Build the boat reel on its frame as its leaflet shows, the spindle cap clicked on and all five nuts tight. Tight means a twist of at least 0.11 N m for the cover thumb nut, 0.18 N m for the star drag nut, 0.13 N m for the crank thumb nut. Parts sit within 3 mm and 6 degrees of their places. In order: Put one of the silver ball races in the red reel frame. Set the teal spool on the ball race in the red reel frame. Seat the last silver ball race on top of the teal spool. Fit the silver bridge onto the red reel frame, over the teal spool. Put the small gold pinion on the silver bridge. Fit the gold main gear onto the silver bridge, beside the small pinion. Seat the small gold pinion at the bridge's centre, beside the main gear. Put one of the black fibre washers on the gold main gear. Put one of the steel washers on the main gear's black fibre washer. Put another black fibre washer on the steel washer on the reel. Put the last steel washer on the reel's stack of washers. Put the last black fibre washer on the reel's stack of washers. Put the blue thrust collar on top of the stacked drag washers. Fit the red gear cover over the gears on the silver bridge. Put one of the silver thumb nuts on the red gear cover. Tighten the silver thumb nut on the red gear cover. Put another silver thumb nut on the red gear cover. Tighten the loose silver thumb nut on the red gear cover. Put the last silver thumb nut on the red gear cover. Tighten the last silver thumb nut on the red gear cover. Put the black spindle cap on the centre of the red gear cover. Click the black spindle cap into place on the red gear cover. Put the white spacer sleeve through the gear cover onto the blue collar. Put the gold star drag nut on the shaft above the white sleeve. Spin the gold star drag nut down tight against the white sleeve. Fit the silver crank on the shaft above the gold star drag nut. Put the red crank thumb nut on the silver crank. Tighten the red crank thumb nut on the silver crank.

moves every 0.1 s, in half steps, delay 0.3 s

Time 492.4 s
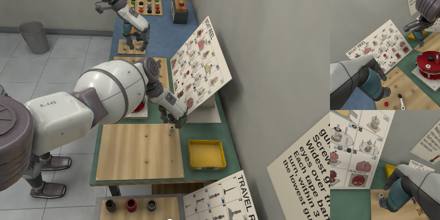C551 R520668369500600500590500456015t521533653i523584655m509555593e441572287 L481639449500600500400500510012t522465653i523419655m509446593e391549542

hold
hold
hold
R504510498
R508520496
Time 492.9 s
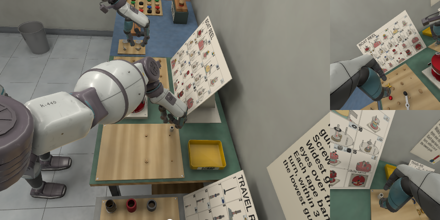C551 R520668369500600500590500456015t521533653i523584655m509555593e441572287 L481639455500600500400500493012t522465653i523419655m509446593e389549543

R508528496
R506528498500498500500
R502526498
R498522498
hold
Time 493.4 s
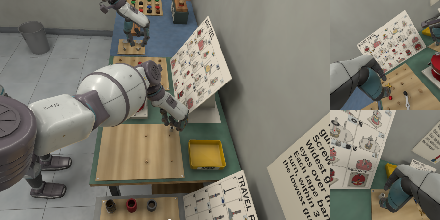C551 R521672369500600500590500456015t521533653i523584655m509555593e441574288 L481639455500600500400500494012t522465653i523419655m509446593e389549543

hold
R502500500
Rt500502500i500498500
Rt500505500i500495500
hold
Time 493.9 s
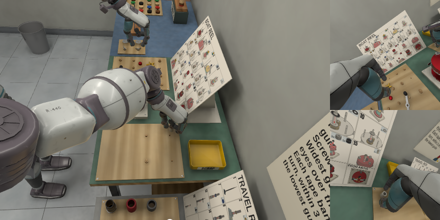C551 R521676368500600500590500456015t521533653i523584655m509555593e441576288 L481639455500600500400500494012t522465653i523419655m509446593e389549543

Rt500504500i501495500
Rt500503500i501495500
Rt500503500i501495500
Rt500503500i501495500
Rt499503500i500495500
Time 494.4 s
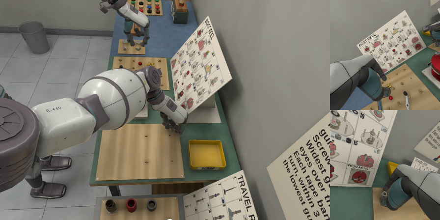C551 R521676368500600500590500456008t522538653i524578655m509555593e441577289 L481639455500600500400500494012t522465653i523419655m509446593e389549543

Rt500501500i500499500
Rt500502499i500497499m500500499
Rt501506498i501494498m500500496
Rt501509498i501491497
Rt501508498m500500496
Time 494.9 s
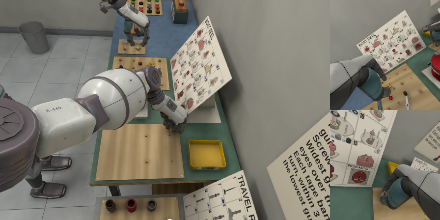C551 R521676368500600500590500456003t521540653i524574655m509555593e441577289 L481639455500600500400500494012t522465653i523419655m509446593e389549543

Rt501509498i501491497m500500496
Rm500500496
Rm500500496
Rm500500496
R500498500 L500500502
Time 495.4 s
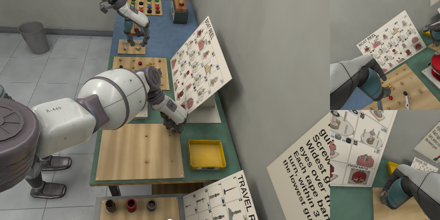C551 R521676368500600500590500456002t521541653i524572655m509555587e441577289 L481639455500600500400500494012t522465653i523419655m509446593e389549543

R500488502m500500496e506488498 L496498512
R496474502500502500500e506480496 L492494526
R484460510500506500500 L482486550
R470448518500510500500m500501498 L479480568
R450440530500516500500 L475484570e434484533
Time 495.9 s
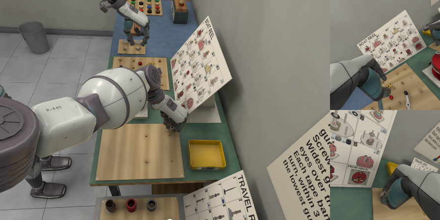C551 R521674369500600500590500456002t521541653i524572655m509555581e441576288 L480639457500600501400500493012t522465653i523419655m509446593e388549544

R436434539500522502500 L479486560e444484526
R430432545498524502500 L486488542
R430434545498524502500e516482526 L494494524
R432432545498522502500e516480530 L498498510
R430428545498524502500e516484534
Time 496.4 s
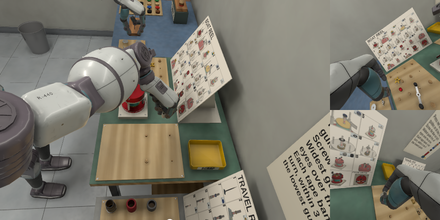C551 R510659375501600501583500444002t521541653i524572655m509556579e442571288 L475634472501600500400501494012t522465653i523419655m509446593e374546551

R426432545498524504500e518486538
R428434545500524504500e526458546 L500500500
R428448549500522502500e532430558
R426466549498522502500e533422568
R432486543498518504500e527440566
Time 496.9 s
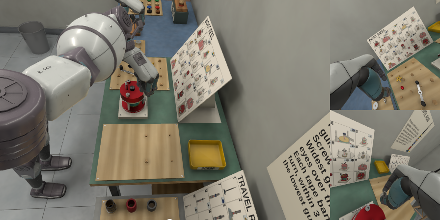C551 R491641386501600501569500428002t521541653i524572655m509556579e446567294 L474634474500600500400500494012t522465653i523419655m509446593e370545553

R446496534498514504500e518458554
R466506522498510504500e512474538
R484510510e506482524
R494508502e502490510
hold
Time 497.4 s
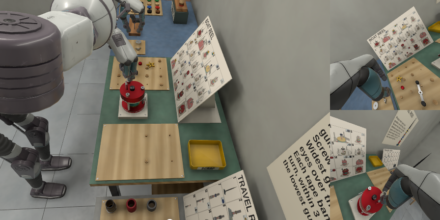C551 R474635397501600500557500418002t521541653i524572655m509556579e453552308 L474634475500600500400500494012t522465653i523419655m509446593e371545553

hold
hold
R500506502e502494504
R500512500e504486508
R500516500e504484510
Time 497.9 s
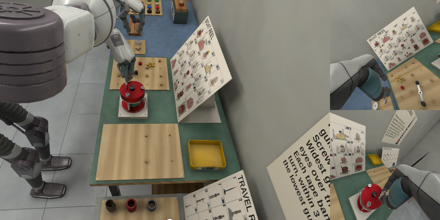C551 R473636397500600500556500417002t521541653i524572655m509556579e453549312 L474634474500600500400500494012t522465653i523419655m509446593e371545552

R500518500e502488510
R500516500e500496506
R500514500e500502502
R500508498
R502504498
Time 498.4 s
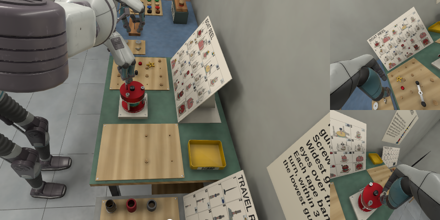C551 R473640398500600500556500417002t521541653i524572655m509556579e454547314 L475634474500600500400500494012t522465653i523419655m509446593e370545553

R500502498
hold
R496502502
R498502504
R500502504
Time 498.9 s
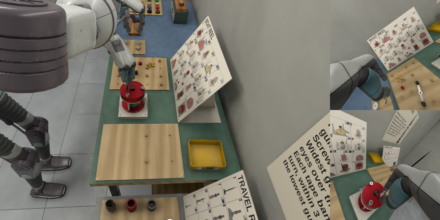C551 R473641397500600500556500417002t521541653i524572655m509556579e454547314 L475634474500600500400500494012t522465653i523419655m509446593e370545552

R504502502
hold
R504502498
R502502496
R500502496
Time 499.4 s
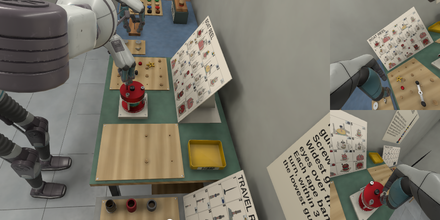C551 R473642398500600500556500417002t521541653i524572655m509556579e454548315 L474634474500600500400500494012t522465653i523419655m509446593e370545552

R496502498
hold
R498502502
hold
R500502504
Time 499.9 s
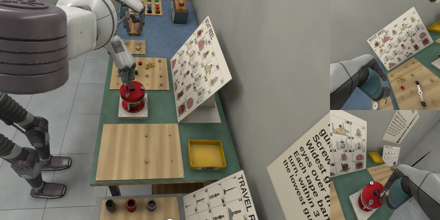C551 R473642397500600500556500417002t521541653i524572655m509556579e454548314 L474634474500600500400500494012t522465653i523419655m509446593e371545553

R502502504
R502500502
R502500500
R502504498
R500508498
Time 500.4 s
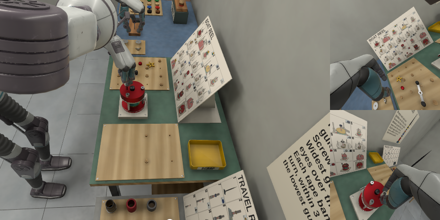C551 R473643398500600500556500417002t521542653i524572655m509556579e454548315 L474634474500600500400500494012t522465653i523419655m509446593e371545553

R498512500
R498516500
R500522500
R500526500e500510504
R500522500e500508504
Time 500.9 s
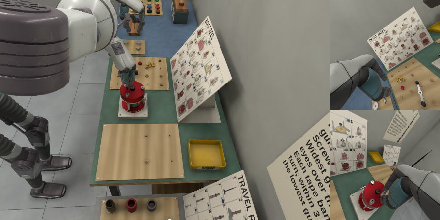C551 R473644397500600500556500417002t521542653i524572655m509556579e454549315 L474634474500600500400500494012t522465653i523419655m509446593e370545552

R500514500e500506502
R500508500e500504500
hold
hold
Lt500502500i499497500
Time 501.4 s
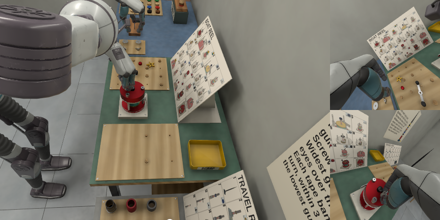C551 R473649397500600500556500417002t521542653i524572655m509556579e454552315 L474634474500600500400500494012t522465653i523419655m509446593e371545553

Lt499512502i498485502
Lt499528502i498469501
Lt500541499i499463499
Lt501534498i500467496
Lt501524496i501480496
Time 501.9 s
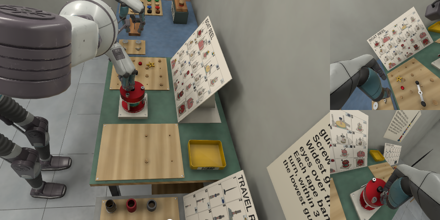C551 R473649397500600500556500417002t521542653i524572655m509556579e454552315 L474634474500600500400500494023t521471655i522410656m509446593e371545553

Li500491498
Rt502509498i501492498 Li500497499
hold
hold
hold
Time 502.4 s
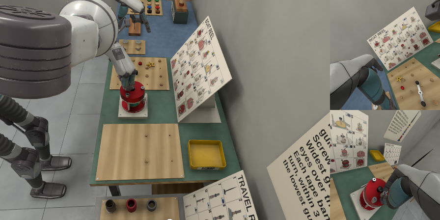C551 R473649397500600500556500417002t521542653i524572655m509556579e454552315 L474634474500600500400500494084t522513652i522371653m509446593e371545553

hold
Rt501504499i500496499 L506508500500510500500t500491502i500510502
Rt500500499i500499500 L512518498500520500500t500488502i500514502
Rt500499500i500501500 L516528498500528500500t500486501i500515501
L520532496498534500500t500488500i500512500
Rt500499500i500501499 L520534496498538500500t500490500i500511500
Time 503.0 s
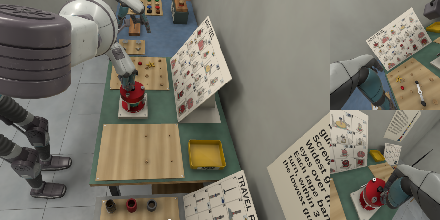C551 R473649397500600500556500417002t521542653i524573655m509556579e454552316 L475635474500600501400500498079t522510653i522376654m509446593e370545553

R502498500t500499500i500501500 L520534496498538500500t500490500i500511496
R500488500t500495500i499506500m500500501 L520532498500536500500t500491498i501511490
R500474500t500495500i499507500m500501504 L522532498500536500500t500490492i502510485e528490488
R500456500m500499508 L522532496498538500500t501490486i502509485e534486486
R500442498500498500500t501499500i500502500m500496507 L520534496498538500500t502490482i502509490e536488484
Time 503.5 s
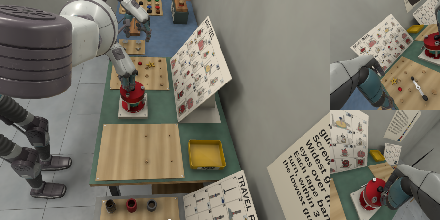C551 R473649397500600500556500417005t521540653i524575655m509556579e454552316 L480644473500600500405500530050t522492653i522397652m509446593e374546551

R502446490500488500500i500499500m500498508 L518536496498536500500t502493487i501505496e538496482
R508452478500478500500m500502504 L522532498500536498500t501494493i501503499e538502480
R512474456500470500500m500502505 L522534498500536500500t500496498i500504500
R515492436500464500500m500500503 L520534496500536500500
R519502426500462500500m500500502e473472406 L520534494500538500500
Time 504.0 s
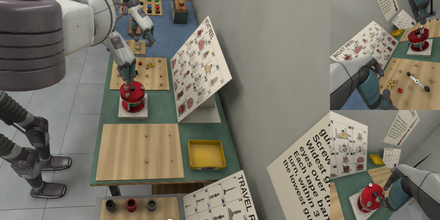C551 R474637396500600500561500421011t521536653i523581655m509553589e454545312 L486652472500600500420500560028t524476634i525411635m509446593e383544547

R517504426502464502500m500500501e467472406 L520534494500538500500t500498500i500501500
R517506428502464500500e461476406 L520534496500538500500t500499500
R519508428500464500500e455482406 L520534498500538500500t501496499i501504499m500500499
R519508428500464500500e451488406 L520534496500536500500t500499500i500499500m500500501
R517510426502464500500e447490406 L520534496500536500500t500499500i500501500m500499500
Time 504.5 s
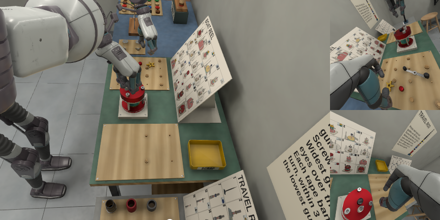C551 R478635379500600500583500444011t522536653i523580655m509555592e448536292 L491662471500600500445500584022t524472634i525415635m509446593e391553542

R517512426502464500500e443490408 L520536494500538500500t500499500i500498500m500500501
R519508426502464498500e437492413 L520532496500536500500i500499500
R521506426500464498500e435494417 L516524496500528500500
R517510428500466500500e431512417 L508518498500518500500
R513512434502470500500e431526423 L502512498502510500500
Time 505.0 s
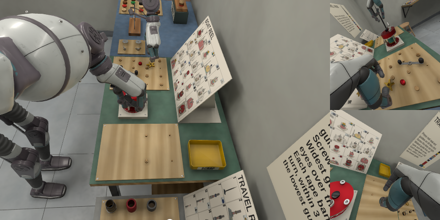C551 R483638360499600500597500475011t522536653i523580655m509555592e435533268 L496670470500600499477501597019t524470633i526415635m509446593e400565533

R514506444502474500500e439518437
R512504460502480500500
R508504476502488500500
hold
R502500498500498500500
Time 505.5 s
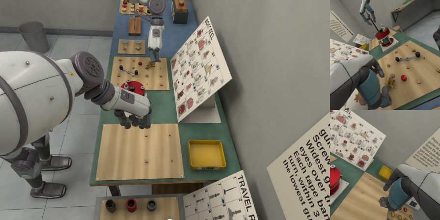C551 R487640344500600500600500503011t522536653i523580655m509555592e419535248 L498673469500600500489500599019t524469633i526414635m509446593e405569528

hold
hold
L500512498
L502524498
L502532496
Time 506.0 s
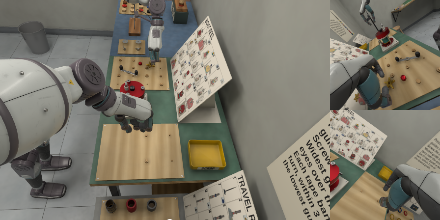C551 R488640342500600500600500507011t522536653i523580655m509555592e415535245 L498673469500600500489500599019t524469633i526414635m509446593e405569528

L504530498
L502526498
L500520498e506506492
L500508500
L500502500
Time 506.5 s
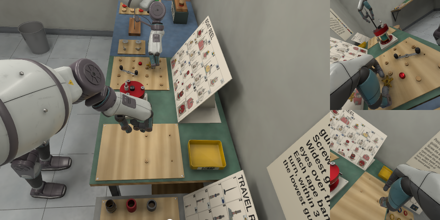C551 R488640342500600500600500507011t522536653i523580655m509555592e415535245 L499680469500600500489500599019t524469633i526414635m509446593e406573526

hold
Lt500497500i500503500
Lt500495500i500504500
hold
Li501504501
Li501504501
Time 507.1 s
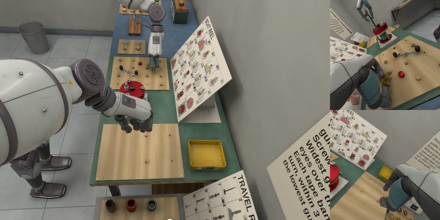C551 R488640342500600500600500507011t522536653i523580655m509555592e415535245 L499682468500600500489500599018t524469633i526415635m509446593e407574525

Lt500499500i501504501
Lt500498500i500505500
Lt500497500i500505500
Lt500501500i499500500
Lt500499499i500501499m500500499
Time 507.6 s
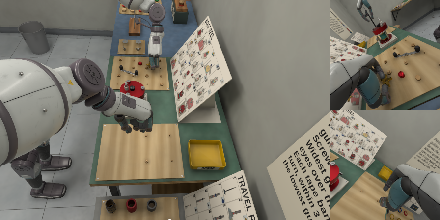C551 R488640342500600500600500507011t522536653i523580655m509555592e415535245 L499682468500600500489500599010t524464633i527421635m509446593e407574525

Lt500497498i501503498m500501496
Lt500495498i501505498
Lm500500496
Li501505498m500500496
Lt501495498m500500496
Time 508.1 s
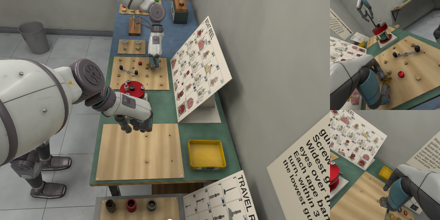C551 R488640342500600500600500507011t522536653i523580655m509555592e415535245 L499682468500600500489500599009t524464633i526423635m509446592e407574525

Lm500500496
Lm500500496
L500494500
L500482500i500506498m500500496
L498464490500494500500
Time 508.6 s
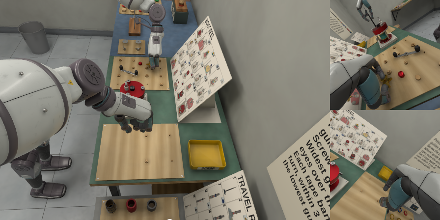C551 R488640342500600500600500507011t522536653i523580655m509555592e415535245 L499682468500600500489500599008t524463633i527423635m509446585e407574525

L492452474500484500500
L486446458500474500500t500494498m500499498e482452530
L482442448500466500500e482442530
L480440442500464500500e486438526
L477442440498462500500e492434520
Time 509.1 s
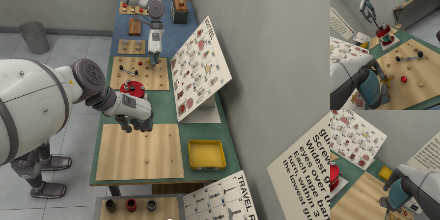C551 R488640342500600500600500507011t522536653i523580655m509555592e415535245 L498675466500600500484500599008t524463633i526424635m509446580e405570528

L479446440498462500500
L482446444498464500500
L482448446498468500500
L482452450500470500500
L484456454500472500500e508454494
